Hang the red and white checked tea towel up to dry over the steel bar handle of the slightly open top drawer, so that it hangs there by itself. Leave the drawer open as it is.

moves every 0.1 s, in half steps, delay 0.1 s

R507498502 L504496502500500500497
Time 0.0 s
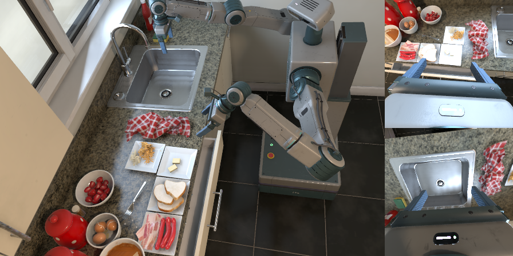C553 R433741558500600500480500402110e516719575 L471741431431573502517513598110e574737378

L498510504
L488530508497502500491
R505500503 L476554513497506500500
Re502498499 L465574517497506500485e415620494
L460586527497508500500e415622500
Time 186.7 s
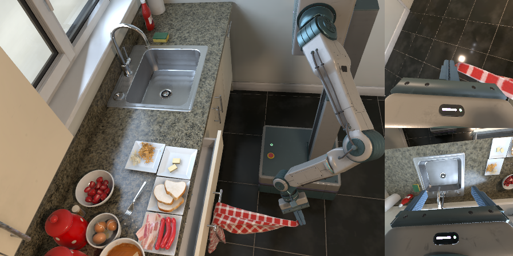C553 R433666558500600500480500402110e515645575 L568844363531579448405531490001e608730387

L522616526527512516500
L484610524526516520500
L450602525522518526500
L420598524519518528500
L403592526516518531500
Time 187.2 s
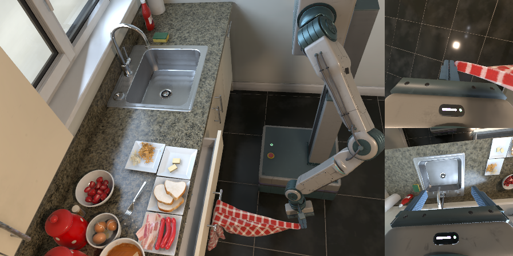C553 R433666558500600500480500402110e515645575 L568868367516590461402519504001e612747399

L392588525513520531500
L389582525511520530500
L385570523507520529500
L385558523504520529500
L384544522500522527500
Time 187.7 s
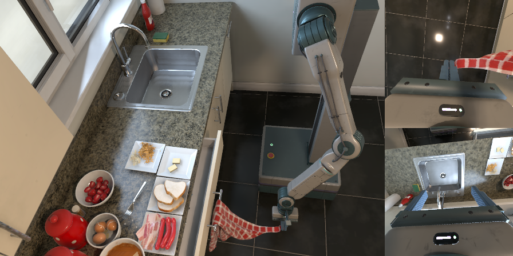C553 R433666558500600500480500402110e515645575 L549884371495595468401501516001e605761409

L382534520498522525500
L382528520497522524500
L384524519496520522500
L391522518493518519500
L403518516492518518500
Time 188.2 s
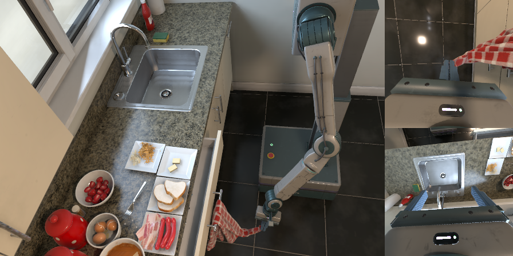C553 R433666558500600500480500402110e515645575 L523893375473591470407483532001e587773420

L425514515491518514500
L450508509491518511500
L471502507492514507500
hold
hold
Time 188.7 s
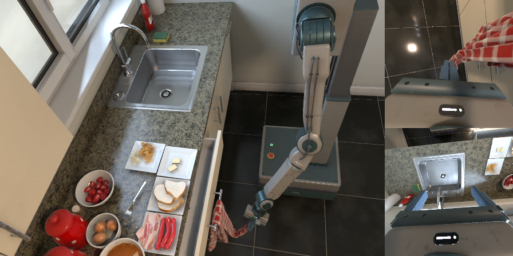C553 R432666558500600500480500402110e515645575 L510896377463587469412478543001e577776425

hold
hold
hold
hold
hold
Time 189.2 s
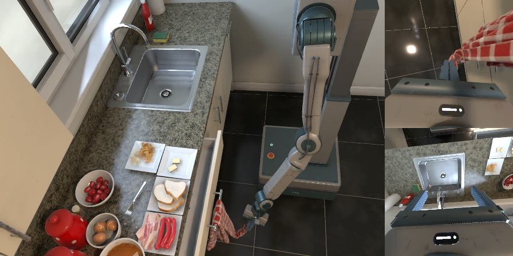C553 R433666558500600500480500402110e515645575 L509896377462587468413478544001e577776425

L500494500
hold
hold
hold
hold
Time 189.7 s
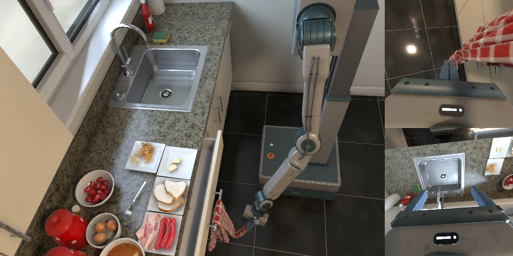C553 R433666558500600500480500402110e515645575 L509896377462587468413478544001e576776425

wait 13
L501496504500500500540
L500496503500500500540
L500496503500500500540
L500496503500500500540
L501496502500500500536
hold
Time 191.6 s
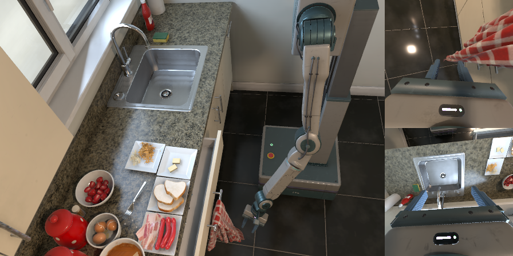C553 R433666558500600500480500402110e515645575 L509896377462587469413478544053e576776426

hold
hold
hold
L500494503
hold
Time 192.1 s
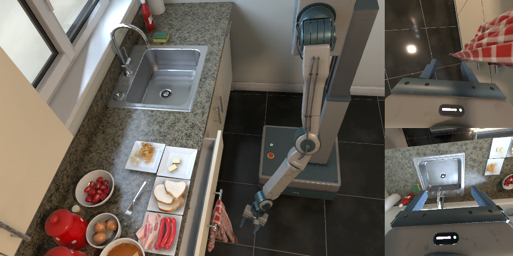C553 R433666558500600500480500402110e515645575 L509896377462587469413478544060e576776426

L498494504
L501494502
L508488503500504503500
L520480504498508504500
L533462508498516504500
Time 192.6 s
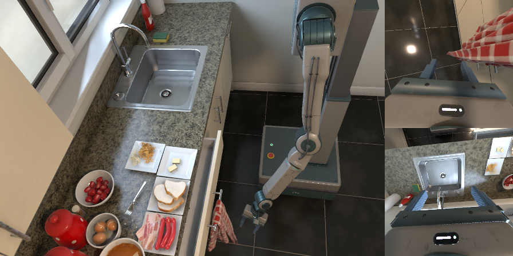C553 R432666558500600500480500402110e515645575 L509895377461587469414478545060e576776425

L546446510498524504500
L558428515498530504500
L568418517498534501500
L574412521499536498500
L574412521499536496500
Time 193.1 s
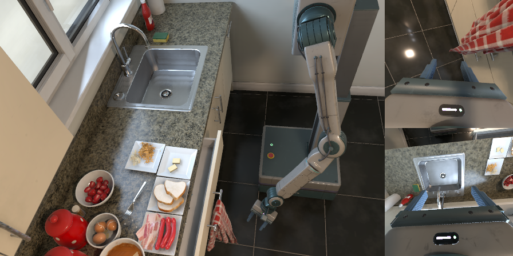C553 R433666558500600500480500402110e515645575 L519884379455586475423477560060e596769416

L568418520499534493500
L561430518498530491500
L547446515498522491500
L536462511498514491500
hold
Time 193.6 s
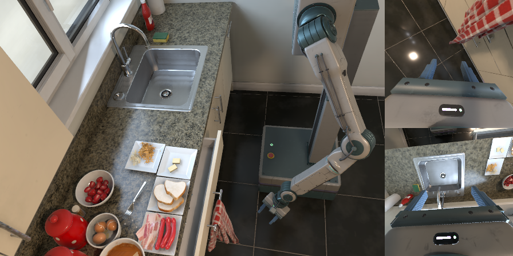C553 R433666558500600500480500402110e515645575 L531869383455588483436482575060e612750401

hold
hold
hold
hold
hold
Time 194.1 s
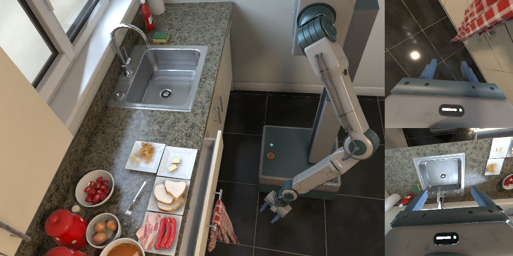C553 R433666558500600500480500402110e515645575 L532869383456589484437483576060e612749400

hold
hold
hold
hold
hold
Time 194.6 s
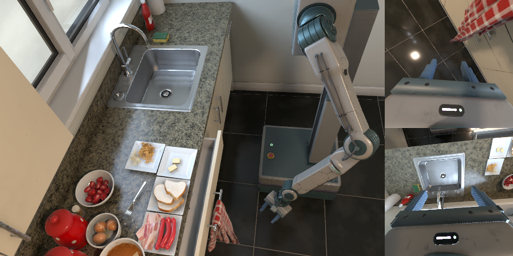C553 R433666558500600500480500402110e515645575 L532868383456588484437483576060e612749400

done
